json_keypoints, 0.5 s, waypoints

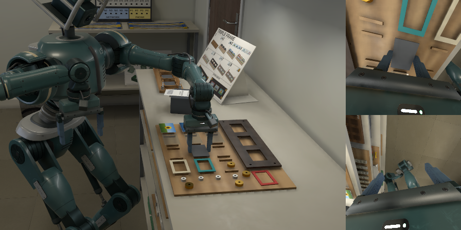R 320 -272 939, 0 0 -100, -44 -90 0, 110. L 560 50 828, 0 0 -100, -77 -64 0, 56. Base. Camera 1156 -1135 1513, -47 79 -39, 85 52 3
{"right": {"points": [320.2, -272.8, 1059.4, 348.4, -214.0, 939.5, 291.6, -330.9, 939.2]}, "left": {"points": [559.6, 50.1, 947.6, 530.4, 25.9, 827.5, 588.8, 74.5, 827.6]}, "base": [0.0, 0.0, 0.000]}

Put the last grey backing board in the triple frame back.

{"right": {"points": [320.4, -272.9, 1059.1, 348.1, -213.9, 939.3, 292.3, -331.3, 939.0]}, "left": {"points": [544.0, 75.7, 1027.6, 518.4, 54.1, 907.6, 569.6, 97.5, 907.6]}, "base": [0.7, -0.1, -0.001]}
